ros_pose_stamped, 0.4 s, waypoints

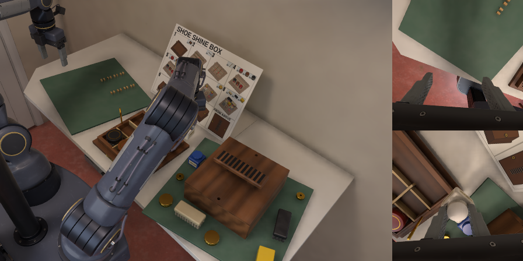R 519 -85 1021, 0 0 -100, 82 -58 0, 34. L 356 406 1119, 0 0 -100, 26 -96 0, 80. Base. Camera -108 -627 1825, 55 44 -71, 66 -75 5
right_pose: {position: {x: 0.5186, y: -0.0852, z: 1.0208}, orientation: {x: 0.888, y: 0.460, z: 0.000, w: 0.002}}
right_gripper: {position: 0.0339}
left_pose: {position: {x: 0.3555, y: 0.4063, z: 1.1194}, orientation: {x: -0.991, y: -0.132, z: 0.001, w: 0.001}}
left_gripper: {position: 0.0804}
base: {forward: 0.0000, left: 0.0000, turn_left: 0.000}

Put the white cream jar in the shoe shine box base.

right_pose: {position: {x: 0.4453, y: 0.0463, z: 1.0242}, orientation: {x: 0.915, y: 0.404, z: 0.000, w: -0.003}}
right_gripper: {position: 0.0239}
left_pose: {position: {x: 0.3555, y: 0.4066, z: 1.1192}, orientation: {x: -0.991, y: -0.132, z: 0.001, w: 0.000}}
base: {forward: 0.0000, left: -0.0001, turn_left: 0.000}
